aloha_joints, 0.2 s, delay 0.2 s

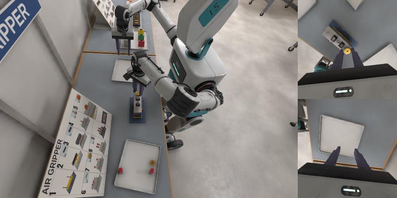R joints 134 52 -115 104 -63 94 -33, 419 -266 1029, 0 0 -100, 99 -17 0, 58. L joints 126 20 -108 105 122 -78 118, 378 45 983, 0 0 -100, 66 -75 0, 32. Torso joints 296. Base. Camera 499 542 1676, -21 -52 -83, -97 22 10
[2.208, 0.345, -1.885, 1.841, 2.134, -1.368, 2.060, 0.25, 2.333, 0.903, -2.008, 1.818, -1.093, 1.648, -0.568, 0.45, 0.296, 0.000, 0.000, 0.000]

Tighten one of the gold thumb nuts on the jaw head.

[2.266, 0.326, -1.968, 1.854, 2.181, -1.290, 2.432, 0.00, 2.333, 0.903, -2.008, 1.818, -1.093, 1.648, -0.568, 0.45, 0.296, 0.000, 0.000, 0.000]
